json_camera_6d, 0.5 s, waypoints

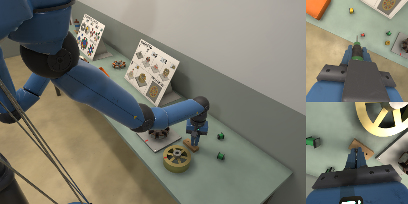R 199 192 1095, 0 81 59, -99 -8 11, 8. L -338 -126 1178, 32 45 83, 78 37 -51, 30. Base. Camera 836, 1 -81 -59
{"right": {"position": [0.199, 0.192, 1.095], "rotation": [-0.137, 0.581, -0.802, -0.991, -0.083, 0.109], "gripper": 0.008}, "left": {"position": [-0.338, -0.126, 1.178], "rotation": [0.541, -0.809, 0.230, 0.776, 0.375, -0.507], "gripper": 0.030}, "base": [0.000, 0.000, 0.000]}

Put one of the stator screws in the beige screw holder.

{"right": {"position": [0.199, 0.193, 1.095], "rotation": [-0.137, 0.581, -0.802, -0.991, -0.083, 0.108], "gripper": 0.016}, "left": {"position": [-0.337, -0.126, 1.178], "rotation": [0.539, -0.811, 0.228, 0.778, 0.375, -0.505], "gripper": 0.000}, "base": [0.000, 0.000, 0.000]}
